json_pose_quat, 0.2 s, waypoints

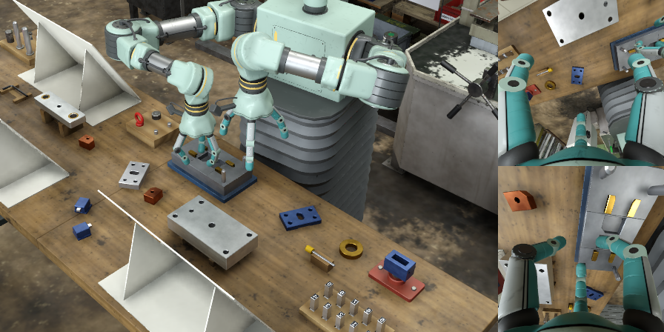R 416 -102 102, 0 0 -100, -86 52 0, 53, tips 0 -35 147, 30 17 147, -30 17 147. L 477 111 280, 0 0 -100, 0 -100 0, 142, tips 0 82 147, 71 -41 147, -71 -41 147. Camera 1532 830 1243, -64 -44 -63, -57 82 1
{"right": {"position": [0.416, -0.102, 0.102], "rotation": [0.002, 0.491, -0.871, 0.000], "gripper": 0.053, "thumb": [0.000, -0.035, 0.147], "index": [0.030, 0.017, 0.147], "middle": [-0.030, 0.017, 0.147]}, "left": {"position": [0.477, 0.111, 0.280], "rotation": [0.000, -1.000, -0.001, 0.001], "gripper": 0.142, "thumb": [0.000, 0.082, 0.147], "index": [0.071, -0.041, 0.147], "middle": [-0.071, -0.041, 0.147]}}

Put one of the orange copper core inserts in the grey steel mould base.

{"right": {"position": [0.454, -0.121, 0.099], "rotation": [0.003, 0.506, -0.862, -0.001], "gripper": 0.062, "thumb": [0.000, -0.039, 0.147], "index": [0.034, 0.020, 0.147], "middle": [-0.034, 0.020, 0.147]}, "left": {"position": [0.478, 0.111, 0.280]}}
